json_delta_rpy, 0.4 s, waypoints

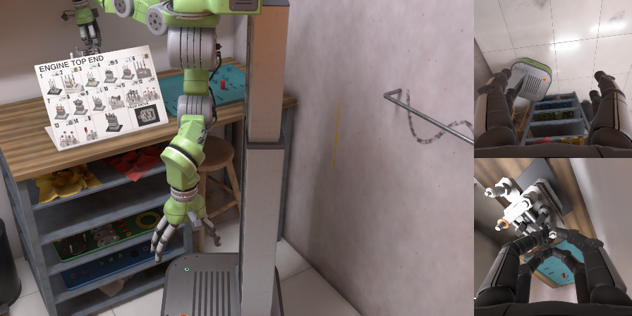R 514 -594 1026, -19 0 -98, -1 -100 0, 6, tips 18 -11 146, 18 11 145, -18 3 146, -18 -6 145. L 96 468 924, 0 0 -100, 93 37 0, 126, tips 18 74 147, 18 -74 147, -18 -74 147, -18 74 147. Base. Camera 22 1412 1782, -4 -84 -54, -100 3 2

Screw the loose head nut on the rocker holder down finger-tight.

{"right": {"position": {"x": -1.4, "y": 3.0, "z": 0.3}, "rotation": {"roll": -0.3, "pitch": 0.0, "yaw": -8.9}, "grip": 0.00, "thumb": {"thumb_x": 0.1, "thumb_y": 27.5, "thumb_z": -16.6}, "index": {"index_x": 2.0, "index_y": -38.0, "index_z": -26.0}, "middle": {"middle_x": 0.0, "middle_y": -37.8, "middle_z": -28.9}, "ring": {"ring_x": 0.0, "ring_y": 36.7, "ring_z": -27.7}}, "left": {"position": {"x": -0.5, "y": 0.2, "z": 0.0}}}
